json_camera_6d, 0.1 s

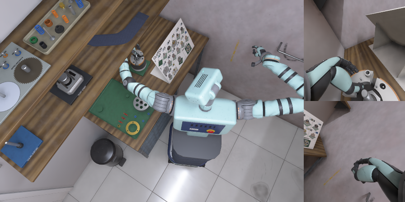R 661 -295 1322, 9 9 99, 1 -100 9, 0, tips 28 65 80, 24 92 102, 4 34 54. L -111 -395 1638, 40 44 81, -30 89 -34, 27, tips 13 -19 104, 20 -58 106, 5 -58 105. Base. Camera 2351, -8 -35 -93
{"right": {"position": [0.661, -0.295, 1.322], "rotation": [-0.996, -0.004, 0.093, 0.013, -0.996, 0.093], "gripper": 0.000, "thumb": [0.028, 0.065, 0.080], "index": [0.024, 0.092, 0.102], "middle": [0.004, 0.034, 0.054]}, "left": {"position": [-0.111, -0.395, 1.638], "rotation": [0.869, 0.106, -0.484, -0.297, 0.894, -0.337], "gripper": 0.027, "thumb": [0.013, -0.019, 0.104], "index": [0.020, -0.058, 0.106], "middle": [0.005, -0.058, 0.105]}, "base": [0.000, 0.000, 0.000]}

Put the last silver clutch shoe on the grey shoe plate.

{"right": {"position": [0.661, -0.295, 1.322], "rotation": [-0.996, -0.004, 0.093, 0.013, -0.996, 0.093], "gripper": 0.000, "thumb": [0.028, 0.065, 0.079], "index": [0.024, 0.091, 0.102], "middle": [0.004, 0.034, 0.054]}, "left": {"position": [-0.111, -0.392, 1.645], "rotation": [0.869, 0.106, -0.484, -0.297, 0.893, -0.337], "gripper": 0.012, "thumb": [0.015, -0.040, 0.098], "index": [0.019, -0.046, 0.102], "middle": [0.004, -0.049, 0.102]}, "base": [0.000, 0.000, 0.000]}
